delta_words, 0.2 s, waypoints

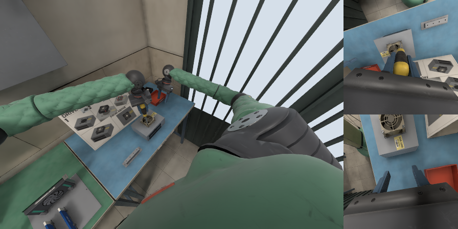R -71 606 655, -25 91 -34, -81 0 58, 60. L -166 512 454, 0 100 0, -90 0 -44, 29. Base. Head -38 50. Camera 769, 0 77 64, 100 0 0

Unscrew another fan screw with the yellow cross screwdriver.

R right 0 L right 1 down 4 away 1 ccw 19 close 29 B500500500
